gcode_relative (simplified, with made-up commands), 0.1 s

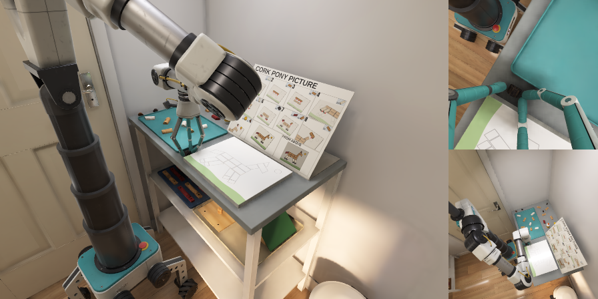R 314 -174 16, -1 0 -100, 100 -9 -1, 20, tips 0 -38 200, 5 2 201, -5 2 201. Base. Camera -179 -805 532, 61 57 -55, 68 -73 0

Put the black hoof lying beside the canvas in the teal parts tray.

G91 G1 X-0.3 Y0.0 Z-0.4 A0.0 B0.1 C0.3 S1.8
M100 (thumb) 0.0 1.1 0.0
